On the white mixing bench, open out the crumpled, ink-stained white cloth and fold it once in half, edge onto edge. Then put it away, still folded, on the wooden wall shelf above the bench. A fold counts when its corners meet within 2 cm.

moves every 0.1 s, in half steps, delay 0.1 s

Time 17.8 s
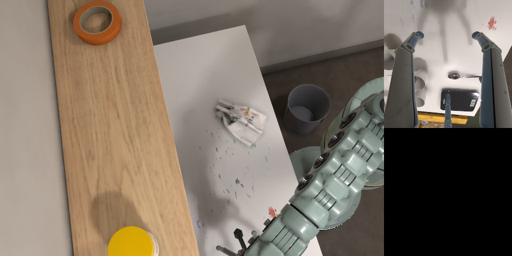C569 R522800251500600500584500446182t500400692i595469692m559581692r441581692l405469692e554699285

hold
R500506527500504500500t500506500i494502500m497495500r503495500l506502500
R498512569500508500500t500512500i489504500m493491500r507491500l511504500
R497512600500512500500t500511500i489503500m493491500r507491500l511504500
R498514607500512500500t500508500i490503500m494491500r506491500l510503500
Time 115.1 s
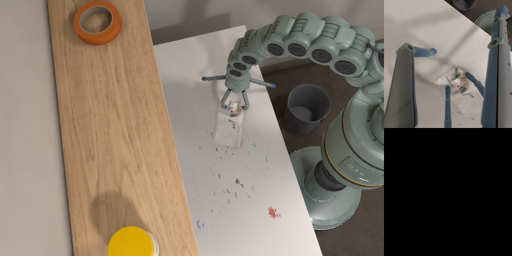C569 R523830409503600508484508402109t500441692i637456667m534547692r462553691l364456668e545706390

R507502507t500490500m506508500r493510499
R504502504r493509499
hold
Rr498502500
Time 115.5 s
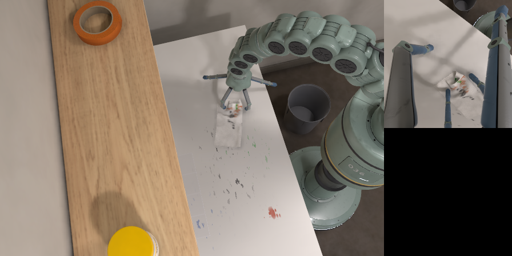C569 R523830410503600508484508402129t500432692i637456667m540555692r455562690l364456668e545706391

Rr501499501
Rr502498501
R499486496r503496501
R494460487r503495501
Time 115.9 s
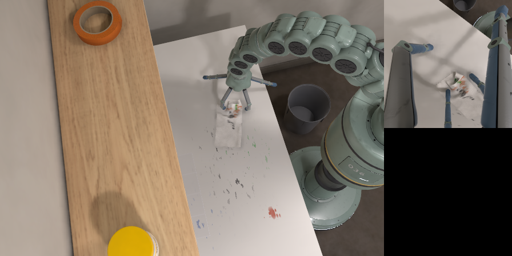C569 R523829409503600508484508402128t500432692i637456667m540555692r456561691l364456668e545705391

R484440471499496501500r503496501e502452466
R471436451493490501500r502497500
R462436437490486501500
R454438426489484502500
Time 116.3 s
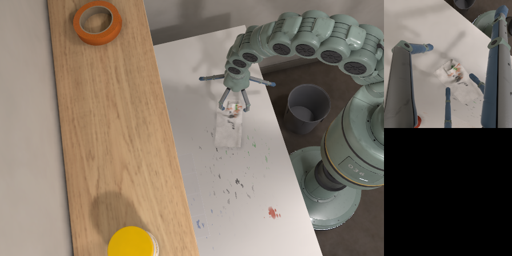C569 R518816400502600505490505401125t500431692i637456667m540555692r459556692l364456668e546695383

R466454439489486502500
R480476469
hold
hold
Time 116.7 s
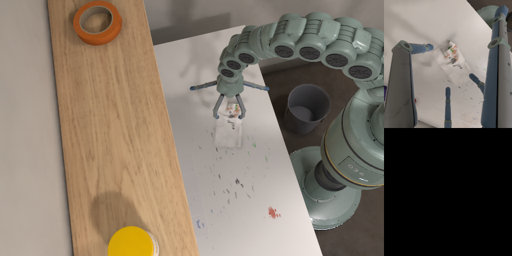C569 R513810392501600500496500400125t500432692i637456667m540555692r459556691l364456668e545691380

hold
Rt500498500i500500499m501501500r499501500l499500498
Rt500490501i490503507m506508501r495507501l509503506
Rt500484502i476508517m512517502r488516502l523508516
Rt500478500i469510517m516521500r485521500l531510517
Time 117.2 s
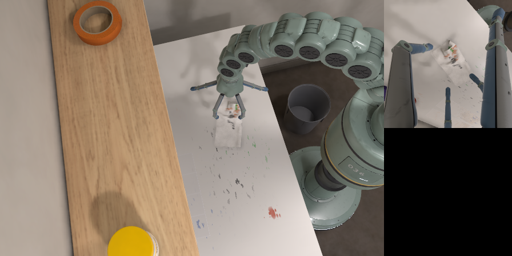C569 R513810392500600500496500400137t500424693i626459676m544561692r456561692l373459676e545691380

Rt500480499i476508511m512517499r488517499l527509513
Rt500486498i486505504l516505506
Rt500493499m502503499
hold
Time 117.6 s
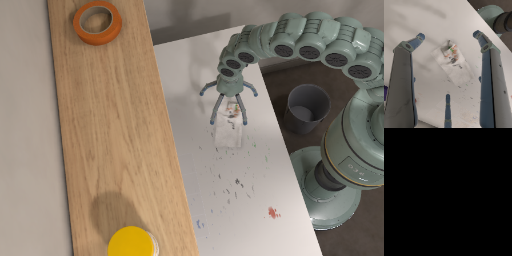C569 R513810392500600500496500400182t500400692i596469692m559581692r441581692l404469691e545691380

hold
R508516506500486500500t500509500i495502500m497496500r503495500l505502500
R515532513500472500500t500513500i489503500m493491500r507491500l511503500
R520540516500464500500t500511500i490503500m493490500r506491500l511504500
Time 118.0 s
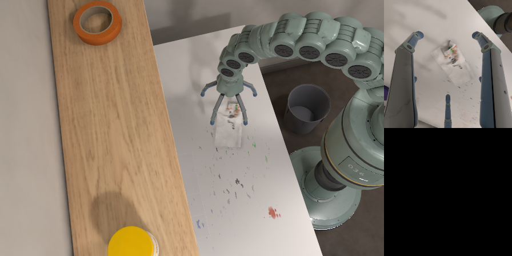C569 R514812393500600500502500400179t500405692i592470692m557578692r443578692l408470692e545693382

R520540516500464500500t500508500i490503500m494491500r506492500l510503500
R520540516500464500500t500505500i490503500m493491500r506492500l511503500
R520538516500468500500t500504500i490503500m493491500r506492500l510503500
R514524509501480501500t500505500i491503500m493491500r506492500l510503500
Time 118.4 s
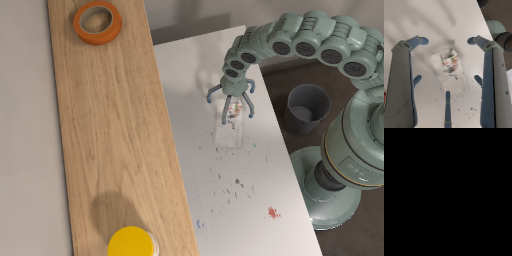C569 R518820396500600500528500404151t500416692i577475692m547565692r452566692l423475692e546699386

Rt500507500i490503500m493491500r506492500l511503500
R499500501t500508500i490503500m493491500r506492500l511503500
R499500501500500500500t500508500i490503500m493491500r506491500l511503500
Rt500509500i490503500m493491500r506491500l511504500
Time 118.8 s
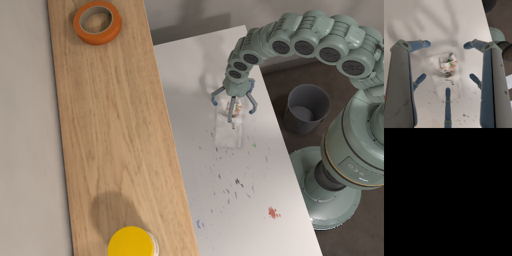C569 R520822397500600500534500406127t500425692i565479692m539553692r459556692l437479692e546700387

Rt500509500i490503500m493491500r506491500l511504500
Rt500509500i490503500m493491500r506491500l511504500
Rt500509500i489503500m493490500r507491500l511504500
Rt500510500i489504500m493490500r507491500l511504500
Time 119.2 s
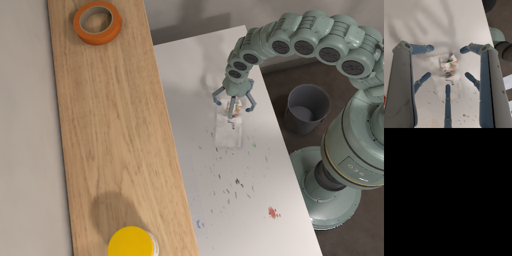C569 R520822397500600500534500406100t500437692i553483692m530542692r468545692l451484692e546700387

Rt500510500i488504500m493490500r507490500l512504500
Rt500510500i488504500m493490500r507490500l512504500
Rt500512500i488504500m493490500r507490500l512504500
Rt500512500i487504500m493490500r508489500l512504500
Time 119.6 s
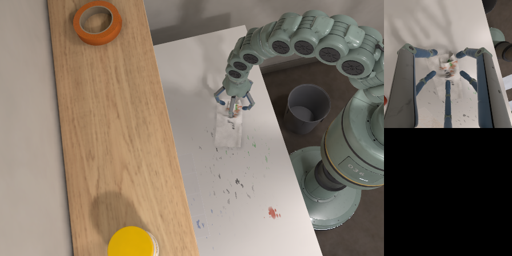C569 R520822397500600500534500406071t500450692i538488692m521529692r476532692l465489692e546700387

Rt500512500i489504500m497495500r507490500l505502500
Rt500513500i494502500m498497500r504495500l504501500
Rt500513500i497501500r502497500
Rt500507497i489504496m493490496r507490496l512504496
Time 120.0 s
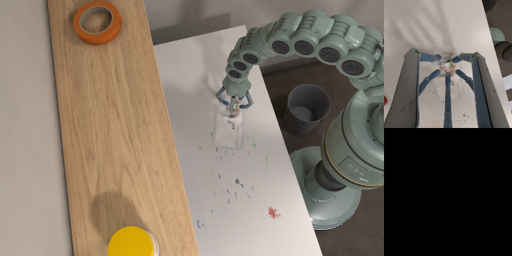C569 R520822397500600500534500406046t500467692i526492692m516522692r484522692l474492692e546700387

Rt500502500i499500500m500499500r501499500l501500500
Rt500502500i502499500r499502500
hold
hold
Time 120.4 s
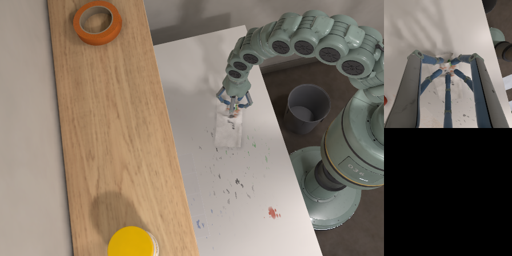C569 R520822397500600500534500406039t500473691i524492691m515520691r485520691l476492691e546700387

R499522501
R499542501
R500546500
R500534500
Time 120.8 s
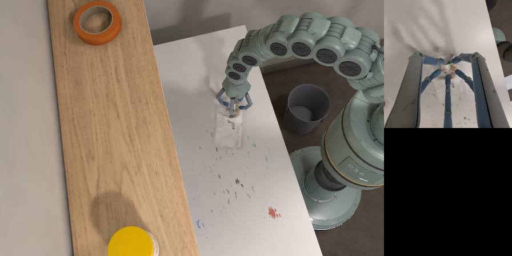C569 R519828397500600500534500406039t500474691i525492691m515521692r485521691l476492692e544705387

R503520500
hold
hold
R501504499t500497500i503499500m502503500r498503500l496499500
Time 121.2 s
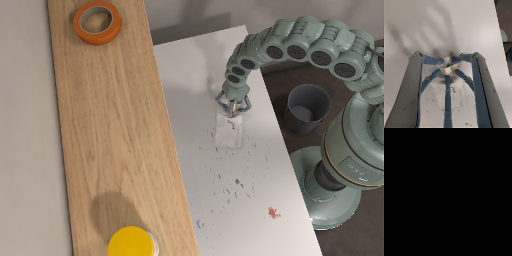C569 R519831397500600500534500406039t500474691i525492691m515521691r485521691l476492691e544707388

Rt500491501i510497501m506509500r494508501l489496500
Rt500486501i517494501m511515500r490514501l482494500
Rt500483500i524492500m515520500r486520500l476492499
Rt500482500i529491500m516523499r483524499l474491499
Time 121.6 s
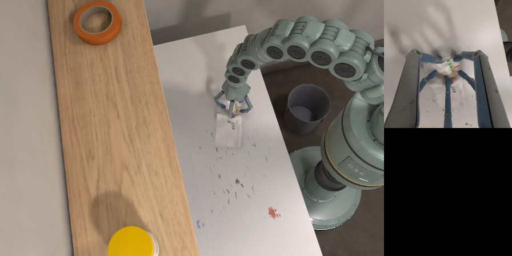C569 R519831397500600500534500406069t500459692i537488691m526535691r477532691l459487691e544707388

Rt500483500i532490499m510514500r481526498l473491498
Rt500484499i515495499m507509500r481526497l473491497
Rt500484500i508498500m506508501r482524497l474491497
Rt500486500i503499501m507509501r489515499l479493498
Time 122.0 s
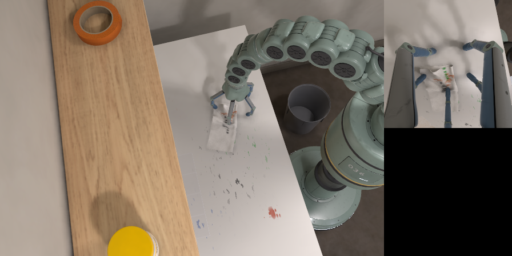C569 R519831397500600500534500406124t500437691i565479690m537550691r453564688l425476688e544707388

Rm507510500r502498502l501500502
Rm505507500r508489504l512504504
Rm504505499l515505503
Rm502503500r504494501
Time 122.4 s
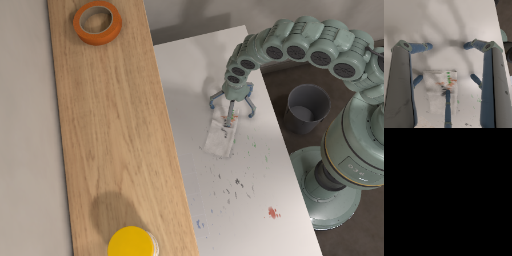C569 R519831397500600500534500406136t500429692i568478691m544560691r455562691l429477691e544707388

Rt500507500i489504501m493491501r508489501l511503501
Rt500521499i470510499m480473500r519474500l527509500
Rt500497500i498501500m499499500r502498500l503501500
Rt500491500i512496500r495506500l491497500
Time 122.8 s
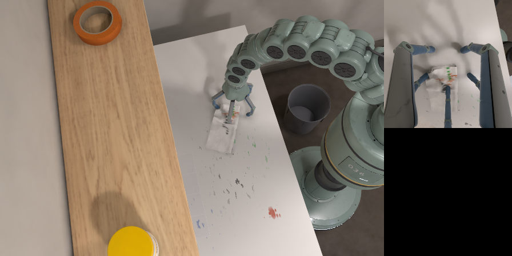C569 R519831397500600500534500406099t500441692i549484692m531543692r467545691l449483692e544707388

Ri519494500r489515500
Ri510497499m505506499r493510499
R500484497m501501500
R496450493i501500500
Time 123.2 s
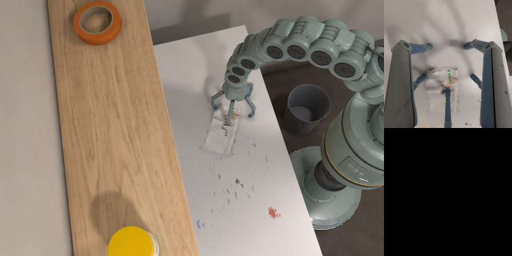C569 R519830397500600500534500406133t500429692i569478691m543559691r456561691l433478692e544706388

R493424490r501499501
R492414488r502497501
R490432492i499500500r503496501
R493466495
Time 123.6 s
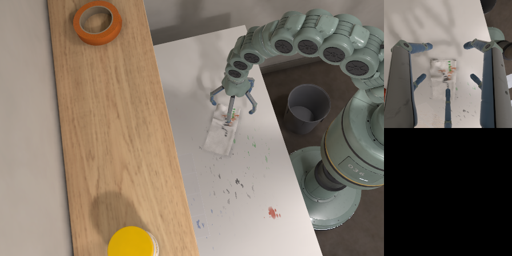C569 R518815395499600501534501406131t500429692i568478691m542558692r457559692l433478692e548694384

hold
hold
hold
Rl499500500
Rt500495501i511496500m502503501r497503501l488496500
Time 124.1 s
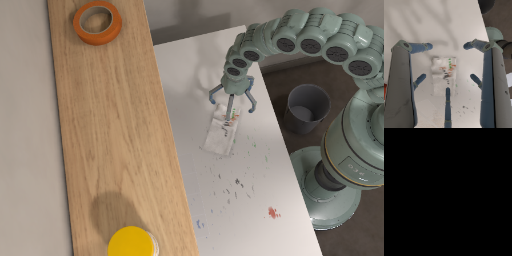C569 R518814395500600500534500406130t500429692i568478691m542558692r458558692l433478692e548693384

Rt500486501i528491497m508511501r492511501l471491496
Rt500481501i547485489m513518500r487518500l454485489
Rt500482500i557482475m513518499r487518499l443482475
Rt500491500r491512499
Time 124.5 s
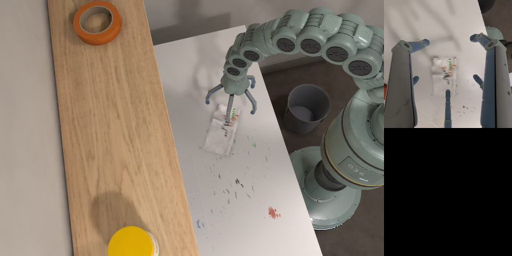C569 R518814395500600500534500406167t500411693i607465685m553573693r447573693l393465685e548693384

Rt500491498r496505499
Ri505498495m501501500l495498495
Rt500496499
R500500500500502500500t500505500m498498500r501498500
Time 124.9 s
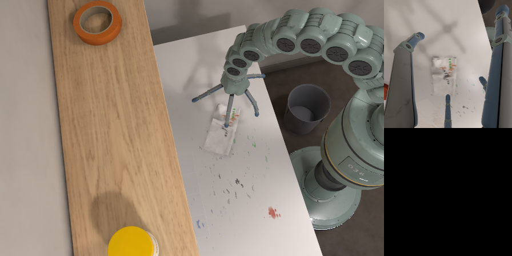C569 R518814395500600500534500406182t500400691i637455666m559581692r441581691l363456667e548693384

R494506497499516501500t500511500m495493500r505493500
R489512494498530504500t500512500m493491500r507490500
R488514492500536506500t500509500m494491500r507491500
R490512492500538506500t500506500m494491500r507491500
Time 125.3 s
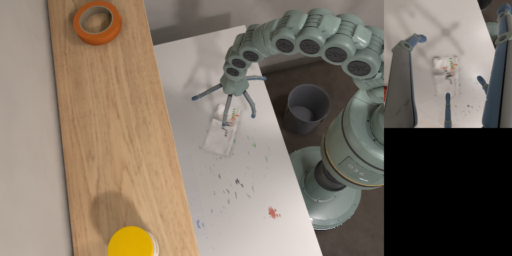C569 R516815394498600500520500402165t500412691i638455665m553572692r448572692l365456669e547694383

R490512492498538504500t500505500m494491500r507491500
R488514492498536504500t500505500m494491500r507491500
R486514491500536506500t500507500m494491500r507491500
R489514491500536506500t500507500m494491500r507491500
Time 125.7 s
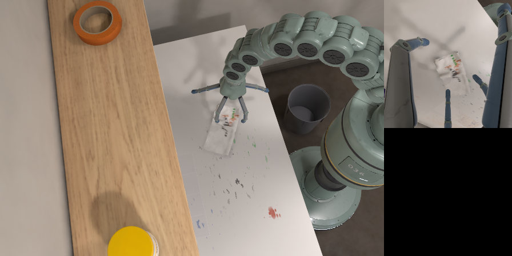C569 R514818392495600500493500400141t500420691i638455665m545561692r456560692l365456669e546696382

R490514492498538504500t500508500m494491500r507491500
R489514491498538504500t500508500m493491500r507491500
R489514491500536506500t500509500m493491500r507490500
R489514491500536506500t500509500m493491500r507490500
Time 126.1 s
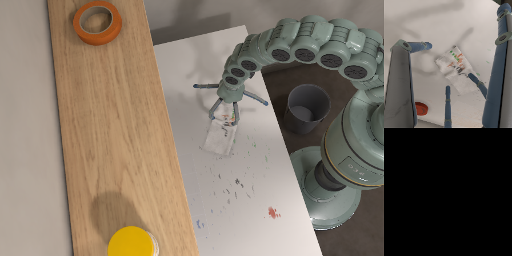C569 R511821391492600501466499406115t500430691i638455665m536550692r465549692l365456669e544698379

R489516491498538504500t500509500m493491500r507490500
R489514491498534504500t500509500m493490500r507490500
R495508494500522503500t500509500m493490500r507490500
R499502499t500509500m493490500r507490500
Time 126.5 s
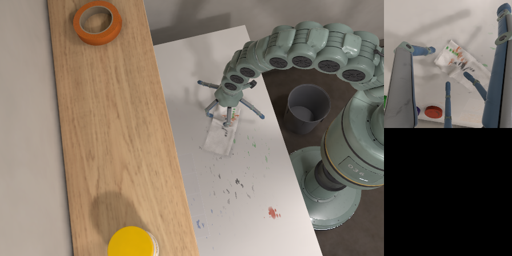C569 R508824389490599503444497417087t500442691i638455665m528538692r474536692l365456669e543701377

Rt500512500m493490500r507490500
Rt500512500m493491500r503496500
Rt500512500m497495500r503496500
Rt500512500m498497500
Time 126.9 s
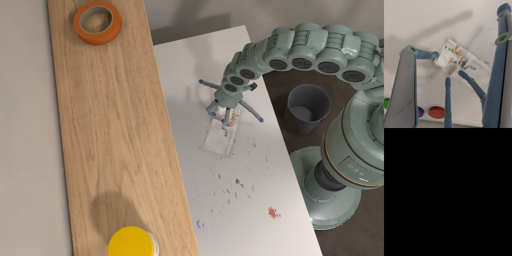C569 R508824389489599503442497418059t500457691i638455665m519526692r481526692l365456669e543701377

Rt500512500
Rt500508498i498501502m494492498r506492498l498499498
Rt500501500i501500500m500499500r500499500l496499496
Rt500501500l495498495
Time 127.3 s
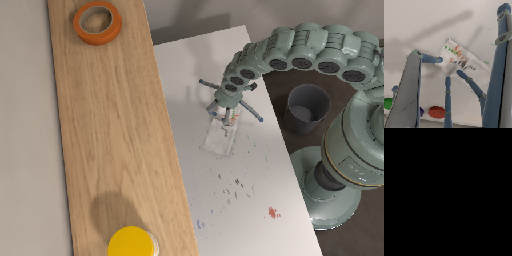C569 R508824389489599503443497418041t500471690i637455666m515521691r485521691l365456669e543701377

Rt500500501
hold
Rl497499497
R500502500
R500516500
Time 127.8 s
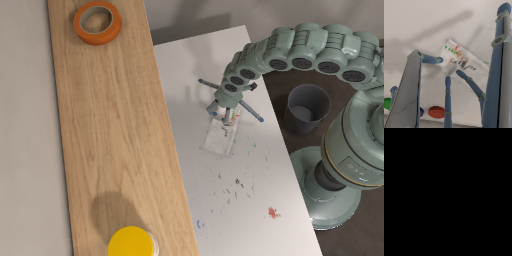C569 R508824389489599503443497418046t500470691i639455665m517524692r483524692l363455667e542701377

R500532500
R500538500
R499530501
R500518500
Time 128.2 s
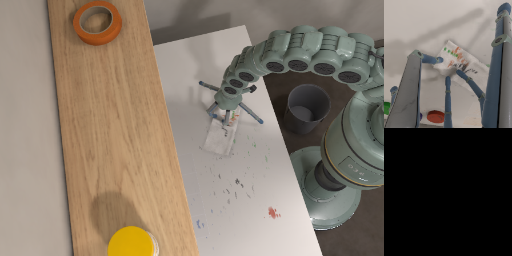C569 R508829389490599503443497418046t500470691i639455665m517524692r483524692l363455667e541705377

hold
hold
hold
R501506501r501499500l499500499
R503506503499500499500t500506499i498501502m497496499r503495499l501500500
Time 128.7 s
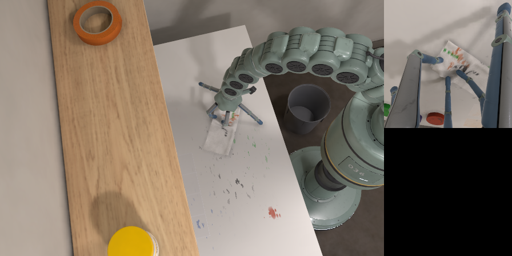C569 R508831389489599504443497418045t500471691i639455665m517523691r483523692l363456667e541707378

R504508504t500511497i494502506m494492497r506491497l504501504
R505506506499500499500t500514496i491503508m492489497r508489496l508502506
R505504506t500510497i491503508m494491498l508503506
R503502506500500497500t500507499i491503507m495494499r504494499l509503507
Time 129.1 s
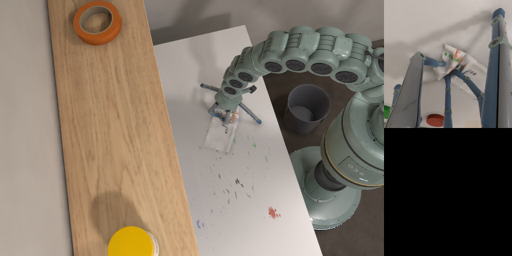C569 R509831390490599503443497418018t500485687i630458673m509513688r491512688l373459675e541707379

R503502506t500505499i491503507m497495499r503496499l509503507
R503500506t500504500i491503507m497496500r503496500l510503506
R503500506499500499500t500504500i490503506m497496500r503496500l508502505
R503500506t500504500i494502504l506502504
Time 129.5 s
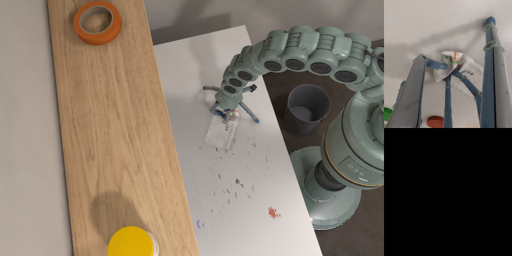C569 R510832391492600502443497418006t500491687i620461681m506508688r494508688l385463683e541708380

R503502506t500504499i497501502m497496499r503496499l508503504
R503500506500500497500t500504499i493502504m497496499r503496499l505502503
R503500506t500504499i495502503r503496499
R504502504m497496499r503496499l504501501
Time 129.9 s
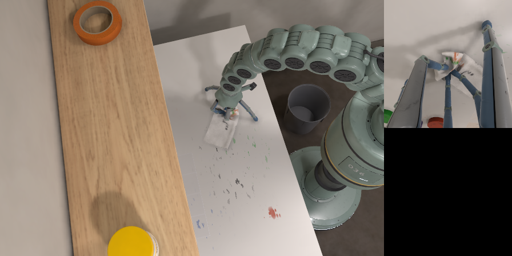C569 R510831392494600502443498418002t500493687i615463684m504506688r496506688l390464687e540708381

R507502505500500500500t500505499i495502502l502501501
R504502504499500499500m497495498r504495498l503501501
R501502504t500506498i495502503l504501501
R503502503t500506498i492502504m496495498r504494498l503501501
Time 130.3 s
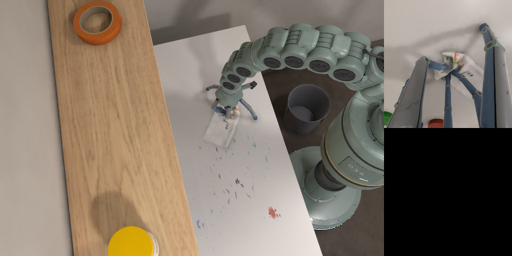C569 R511832393495600501442498418002t500493688i611464685m504506689r496506689l394466688e541708382

Rl502501501
Rt500507498i495501502m496494498
R499500501i495502502r505493497
Ri494502502m495493497
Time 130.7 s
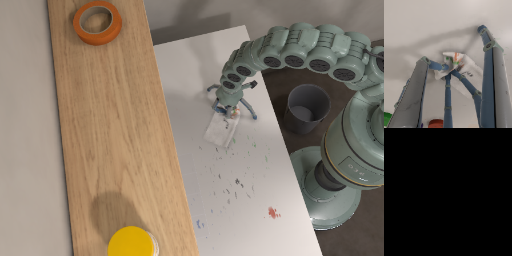C569 R512831393495600501442498418002t500494689i607465687m505506689r495506690l397467689e541708383

R497500500t500508497
R497498500
R497498500500500500500m495493497r505493497
R500500500
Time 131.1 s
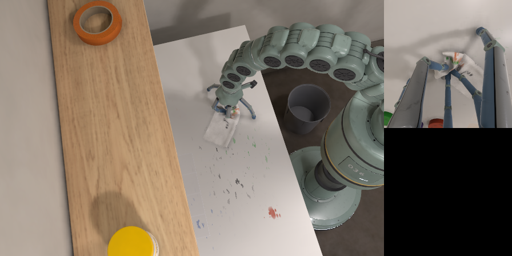C569 R511831393495600501442498418002t500494689i603466688m505506690r496506690l397467689e541708383

hold
Rt500509496r506492496
Rm494492496
R497488494
R494466487
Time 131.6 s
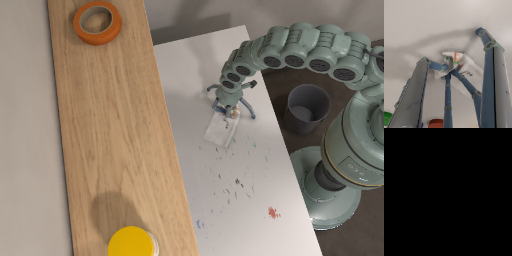C569 R511830393495600501442498418001t500493689i603467689m504506690r496506690l397467689e541707382

R492450480
R493446477e504456469
R493446477e504458469
R491444478e507458469
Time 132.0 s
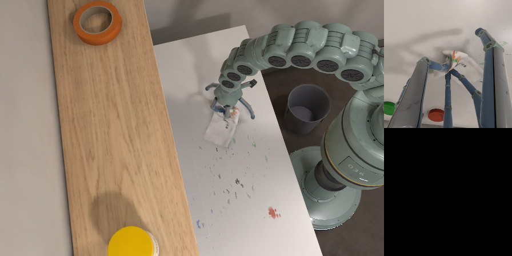C569 R509819389495600502442498418001t500493689i602467689m504506690r496506690l397467689e542698377

R494458484
R496480493
hold
R500500500
